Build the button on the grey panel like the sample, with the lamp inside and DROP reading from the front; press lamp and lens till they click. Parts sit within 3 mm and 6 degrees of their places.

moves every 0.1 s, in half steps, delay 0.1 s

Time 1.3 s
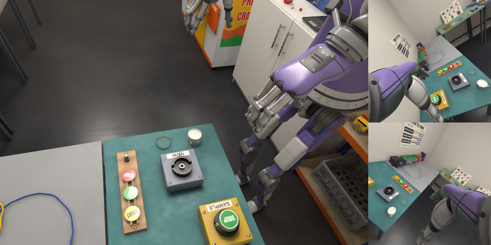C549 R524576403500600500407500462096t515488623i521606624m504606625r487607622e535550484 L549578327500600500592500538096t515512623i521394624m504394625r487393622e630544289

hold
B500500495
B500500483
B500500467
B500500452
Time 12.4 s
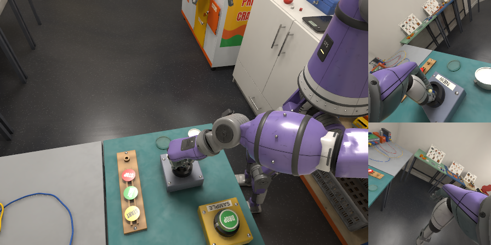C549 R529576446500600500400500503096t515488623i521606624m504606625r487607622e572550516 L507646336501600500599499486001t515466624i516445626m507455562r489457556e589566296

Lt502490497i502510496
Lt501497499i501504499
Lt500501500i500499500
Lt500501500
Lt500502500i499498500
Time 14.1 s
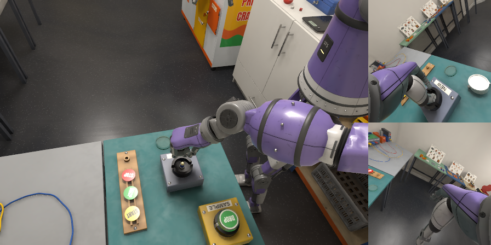C549 R529576446500600500400500503096t515488623i521606624m504606625r487607622e572550516 L510638343501600499599499483002t516466623i516441624m506457572r490460565e590564296

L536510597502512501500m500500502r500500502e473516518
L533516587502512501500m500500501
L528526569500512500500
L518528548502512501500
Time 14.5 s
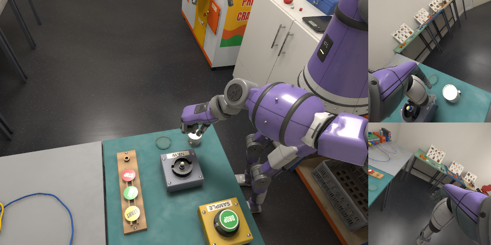C549 R529576446500600500400500503096t515488623i521606624m504606625r487607622e572550516 L517639362500600500597499475007t515470624i515437625m506456574r490460566e585568299

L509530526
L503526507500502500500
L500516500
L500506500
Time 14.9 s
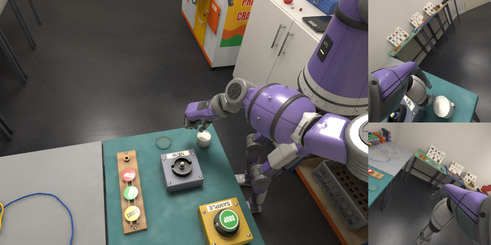C549 R529576446500600500400500503096t515488623i521606624m504606625r487607622e572550516 L519644369500600500595500470008t515470624i515437625m506456574r490460566e583572302

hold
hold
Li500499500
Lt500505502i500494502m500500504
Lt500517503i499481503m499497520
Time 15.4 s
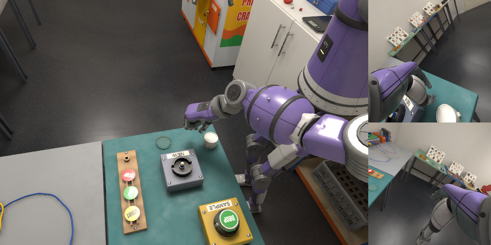C549 R529576446500600500400500503096t515488623i521606624m504606625r487607622e572550516 L519646369500600500595500470008t515470624i515436625m506456574r490460566e583573302

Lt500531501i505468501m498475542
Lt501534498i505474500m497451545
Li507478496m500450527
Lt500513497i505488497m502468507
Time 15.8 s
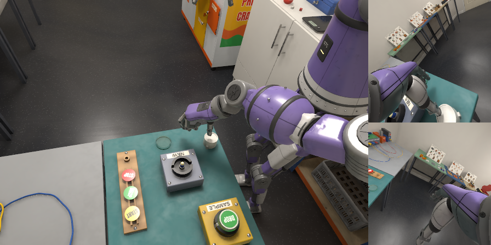C549 R529576446500600500400500503096t515488623i521606624m504606625r487607622e572550516 L519646369500600500595500470076t515504625i520403627m504422624r490460566e583573302

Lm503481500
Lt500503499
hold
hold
